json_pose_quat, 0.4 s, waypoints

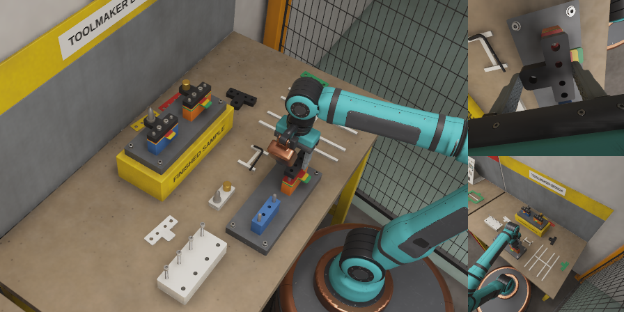R 347 19 120, 0 0 -100, -99 15 0, 72. Camera 147 1043 1292, 22 -62 -76, -91 -41 7
{"arm": {"position": [0.347, 0.019, 0.120], "rotation": [0.000, -0.650, 0.760, 0.001], "gripper": 0.072}}

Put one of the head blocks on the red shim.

{"arm": {"position": [0.347, 0.019, 0.118], "rotation": [0.000, -0.650, 0.760, 0.002], "gripper": 0.061}}
